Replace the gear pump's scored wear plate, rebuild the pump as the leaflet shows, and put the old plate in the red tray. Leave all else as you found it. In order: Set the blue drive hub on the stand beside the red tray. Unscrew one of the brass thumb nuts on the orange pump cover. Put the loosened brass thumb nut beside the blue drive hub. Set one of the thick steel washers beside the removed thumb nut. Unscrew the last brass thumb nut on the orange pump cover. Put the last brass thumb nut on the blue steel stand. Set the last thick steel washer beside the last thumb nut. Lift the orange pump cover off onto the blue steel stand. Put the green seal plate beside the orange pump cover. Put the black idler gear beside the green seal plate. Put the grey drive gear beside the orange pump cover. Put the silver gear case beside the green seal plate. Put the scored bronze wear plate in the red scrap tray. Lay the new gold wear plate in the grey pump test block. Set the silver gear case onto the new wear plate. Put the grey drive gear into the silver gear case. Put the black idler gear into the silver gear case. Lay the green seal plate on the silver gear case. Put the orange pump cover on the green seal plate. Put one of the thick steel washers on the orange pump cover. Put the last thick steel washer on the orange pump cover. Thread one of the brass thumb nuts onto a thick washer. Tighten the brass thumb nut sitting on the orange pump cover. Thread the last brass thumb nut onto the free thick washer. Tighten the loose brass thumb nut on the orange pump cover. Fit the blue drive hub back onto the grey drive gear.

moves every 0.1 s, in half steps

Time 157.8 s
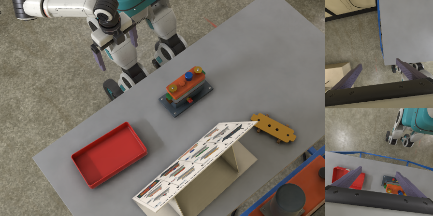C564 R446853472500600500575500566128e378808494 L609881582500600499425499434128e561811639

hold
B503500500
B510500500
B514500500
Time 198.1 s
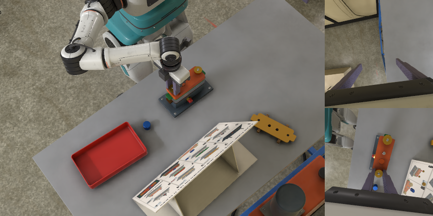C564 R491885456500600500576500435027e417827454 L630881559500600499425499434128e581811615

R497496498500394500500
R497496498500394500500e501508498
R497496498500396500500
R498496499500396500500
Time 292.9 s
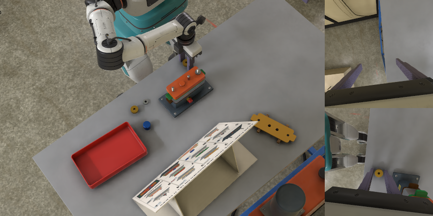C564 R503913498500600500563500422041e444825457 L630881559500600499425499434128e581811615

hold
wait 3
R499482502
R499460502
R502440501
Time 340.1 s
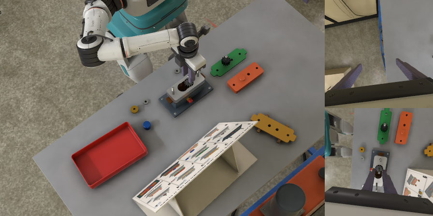C564 R505884467500600500563499422026e431820457 L630881559499600499425499434128e581811615

R500528500
R500520500
hold
hold
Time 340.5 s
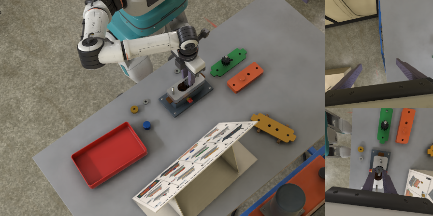C564 R505888467500600500562499422026e431822456 L630881559500600499425499434128e581811615

hold
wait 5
R500508500
R503516499
R503520499
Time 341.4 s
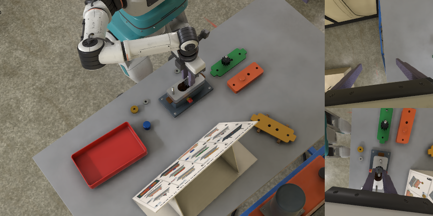C564 R505890467500600500562499422026e431823456 L630881559500600499425499434128e581811615

R501518498
hold
R500502500
hold
hold
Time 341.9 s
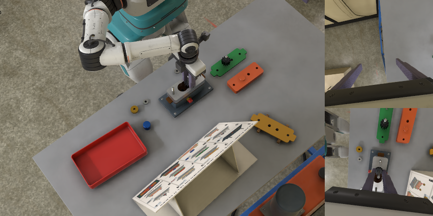C564 R505892467500600500562499422026e431824455 L630881559500600499425499434128e581811615

R500500500500500500474
hold
hold
hold
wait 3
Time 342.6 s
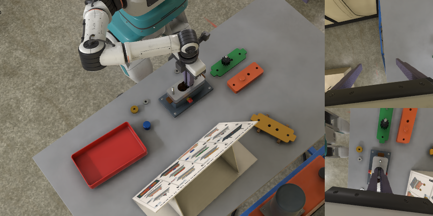C564 R505892467500600500562500422009e431824455 L630881559500600499425499434128e581811615

hold
R500490500
R500482500
R500476500
R502474501
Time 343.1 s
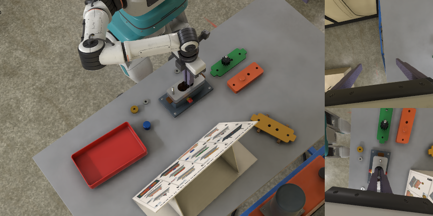C564 R505889467500600500562500422009e431823456 L630881559500600499425499434128e581811615

R502476501
R500476500
R498476499
R500476500
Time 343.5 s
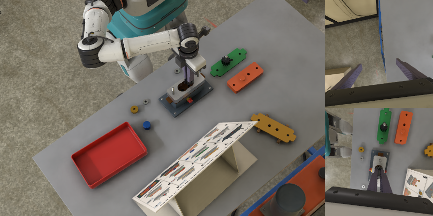C564 R505884467500600500562499422009e431821456 L630881559500600499425499434128e581811615

R500476500
R500476500
R500468500
R499458502e502478511
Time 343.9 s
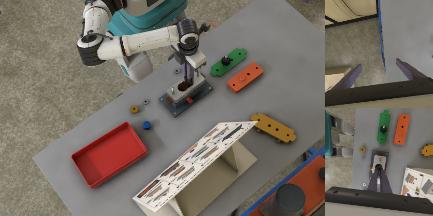C564 R505878467500600500562499422009e431819457 L630881559500600499425499434128e581811615

R499442502
R503432502
R523440505
R543458512
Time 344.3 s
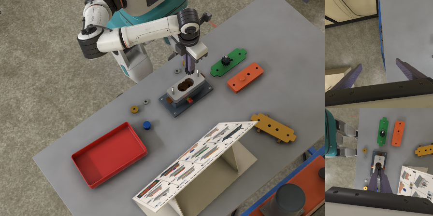C564 R507865468500600500562500422009e434813461 L630881559500600499425499434128e581811615

R561476516
R569490519
R573498520
R574502518
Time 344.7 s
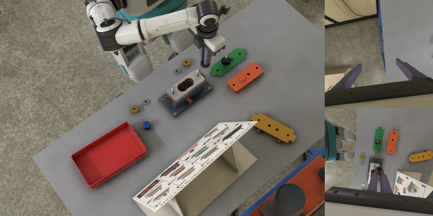C564 R522862472500600500562500422009e449811466 L630881559500600499425499434128e581811615

R573502520e569496536
R571500523
R572498521
R573500520
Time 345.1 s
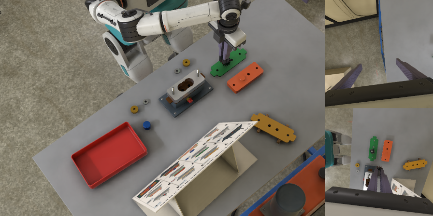C564 R538862476500600500562500422009e465812474 L630881559500600499425499434128e581811615

R573502520
R573504520
R570516518
R562530515
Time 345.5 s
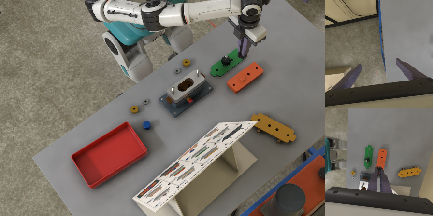C564 R554864481500600500562500422009e483817487 L630881559500600499425499434128e581811615

R546548511
R531564508
R517570504
R508570503500500500500
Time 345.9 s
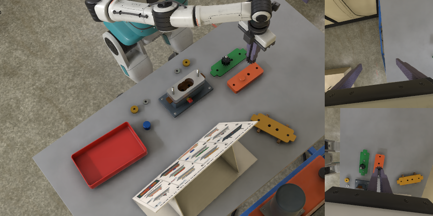C564 R562877483500600499562500422009e489825490 L630881559500600499425499434128e581811615

R503564499
R500558500
R500548500
R499538502
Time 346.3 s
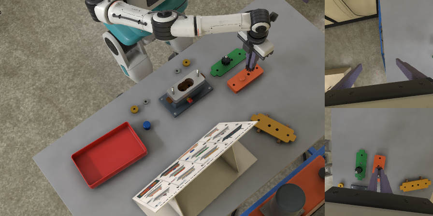C564 R562890483500600499562500422009e488830485 L630881559500600499425499434128e581811615

R499526502
R497516501
hold
R500500500
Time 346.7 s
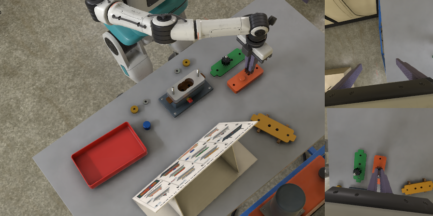C564 R562895483500600499562499422009e487831483 L630881559500600499425499434128e581811615

hold
hold
hold
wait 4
R500504500
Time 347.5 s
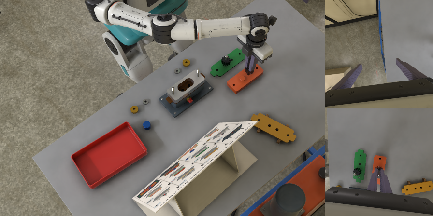C564 R562895483500600500562500422009e487831484 L630881559500600499425499434128e581811615

R499510502
R499510502
R500508500
R498506499
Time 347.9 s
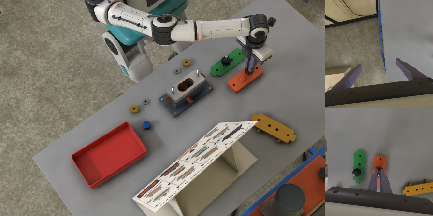C564 R562897483500600500563500422009e487832483 L630881559500600499425499434128e581811615

R497504501
R499506502
R500508500
R500510500
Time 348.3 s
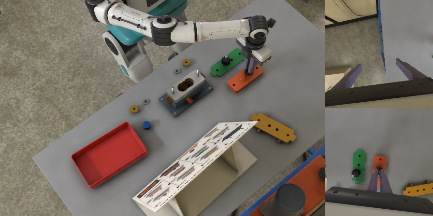C564 R562899483500600500562500422009e487833483 L630881559500600499425499434128e581811615

R500510500
R500510500
R500508500
R500504500
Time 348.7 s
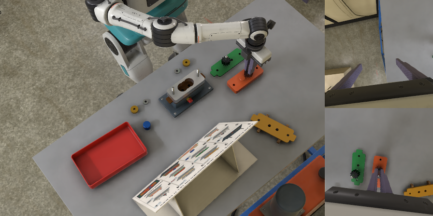C564 R562901483500600500562500422009e487834482 L630881559500600499425499434128e581811615

hold
R500502500
hold
R500504500500500500515
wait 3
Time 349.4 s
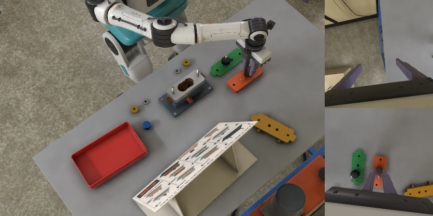C564 R562901483500600500562500422024e487834482 L630881559500600499425499434128e581811615

hold
hold
R500478500
R499454502
R499436502
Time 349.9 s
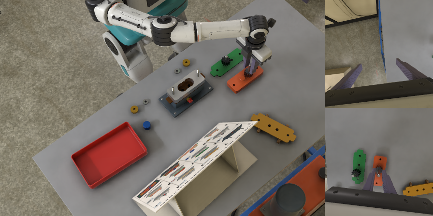C564 R562896483500600500562500422024e487832483 L630881559500600499425499434128e581811615

R498424503
R491420499
R478424493500500500540e486458507
R453444483500500500540
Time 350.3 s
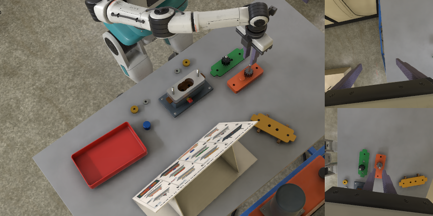C564 R559879483501600500562499422024e485824486 L630881559499600499425499434128e581811615

R431468478499500502540
R417486474502500501540
R412496473502500501540
R412500473502500501531
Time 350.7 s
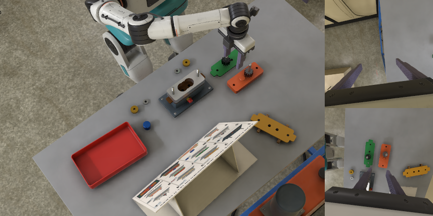C564 R542875478501600499563499422064e468817472 L630881559499600499425499434128e581811615

R414502474
R415502472
R415500472
R415498472e419494473
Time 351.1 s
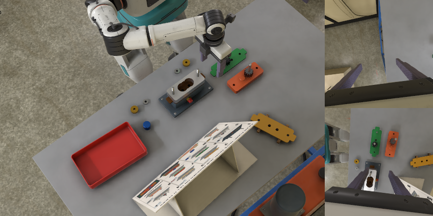C564 R523875472501600500563499422074e449816463 L630881559499600499425499434128e581811615

R417498474
R418506475
R424518476
R449540483
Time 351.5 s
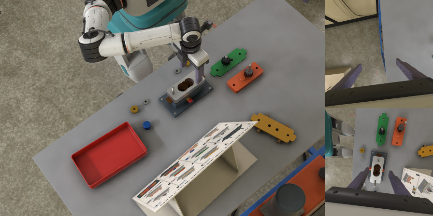C564 R505876466501600500563499422074e431818458 L630881559499600499425499434128e581811615

R475558491
R492558497
R500546500
R500532500
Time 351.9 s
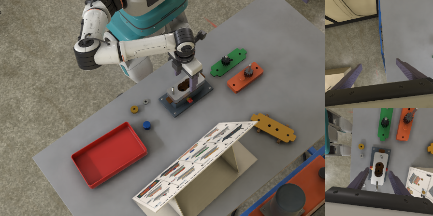C564 R502888465500600500563500422074e428823455 L630881559499600499425499434128e581811615

R500520500
R500510500
hold
hold
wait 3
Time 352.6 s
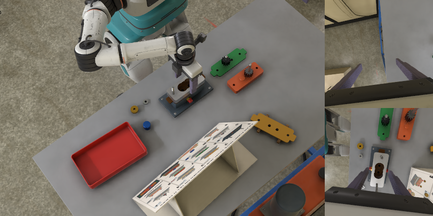C564 R502891465500600500563500422074e428824455 L630881559500600499425499434128e581811615

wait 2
R500508500
R500516500
R498522499e500500500
R498524499
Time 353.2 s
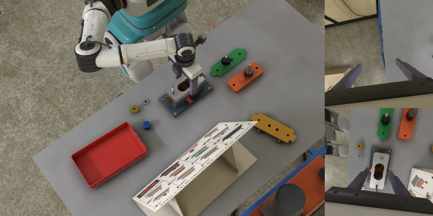C564 R502894465500600500563500422074e428825455 L630881559500600499425499434128e581811615

R500522500
R500520500
hold
hold
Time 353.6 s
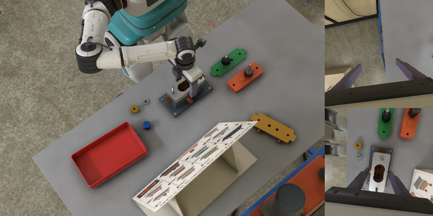C564 R502898465500600500563500422074e428826454 L630881559500600499425499434128e581811615

R501500498
hold
R500500500
hold
R500500500500500500460
R500500500500500500460
R500500500500500500460
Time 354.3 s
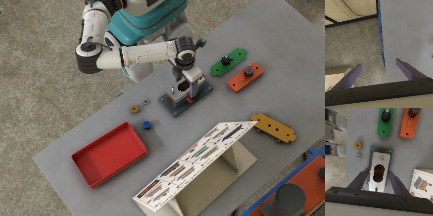C564 R502898465500600500563500422074e428826454 L630881559500600499425499434128e581811615

hold
hold
R500500500500500500460
R500500500500500500490
R500500500500500500490
R500500500500500500490
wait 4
R500494500
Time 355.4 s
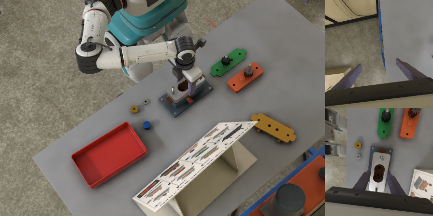C564 R502898465500600500563500422056e428826454 L630881559500600499425499434128e581811615

R500488500
R500482500
R500480500
R500476500
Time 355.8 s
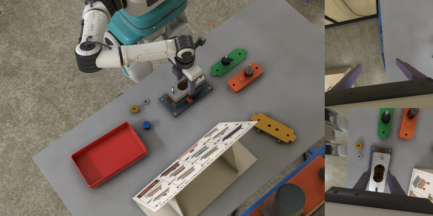C564 R502895465500600500563500422056e428825454 L630881559500600499425499434128e581811615

R500476500
R500476500
R500474500
R500474500
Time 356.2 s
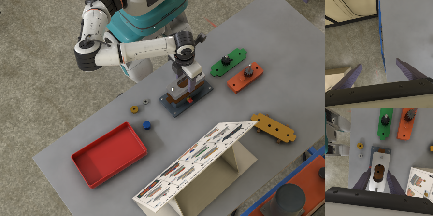C564 R502890465500600500563500422056e428823455 L630881559500600499425499434128e581811615

R500476500
R500476500
R500474500
R500472500
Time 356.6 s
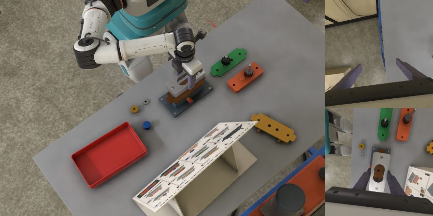C564 R502885465500600500563500422056e428822456 L630881559500600499425499434128e581811615

R499474502
R499476502
R500478500
R500478500
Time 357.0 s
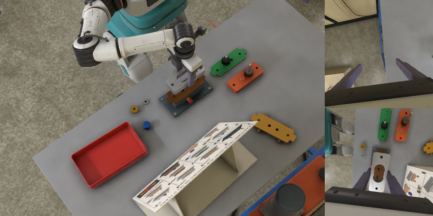C564 R502880465500600500563500422056e428820457 L630881559500600499425499434128e581811615

R500480500
R500484500
R500486500
hold
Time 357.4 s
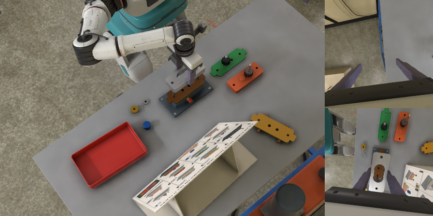C564 R502876465500600500563500422056e428819457 L630881559500600499425499434128e581811615

hold
hold
R503484509
R508472520e509478511
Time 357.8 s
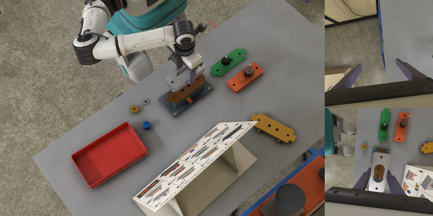C564 R502875465500600500563500422056e429818458 L630881558500600499425499434128e581811615

R518478538
R527490557
R531498566
R531500569
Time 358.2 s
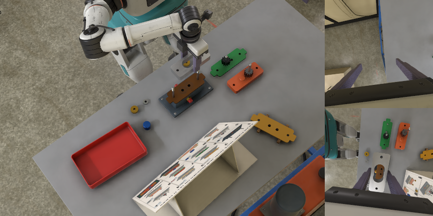C564 R508872476500600500563500422056e435814460 L630881559500600499425499434128e581811615

R533498570
R534498568e546480525
R534496568
R534496568
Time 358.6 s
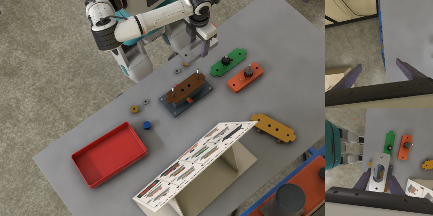C564 R515872492500600500563500422056e445810466 L630881559499600499425499434128e581811615

R533496570
R532498571
R533502570
R533508565
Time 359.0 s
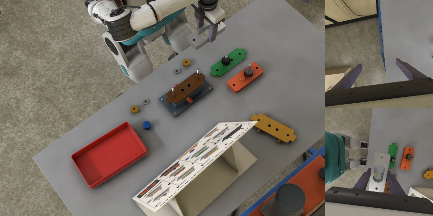C564 R522873507500600500563500422056e457807472 L630881559500600499425499434128e581811615

R531524559e544494532
R526540548
R515556524
R507568504
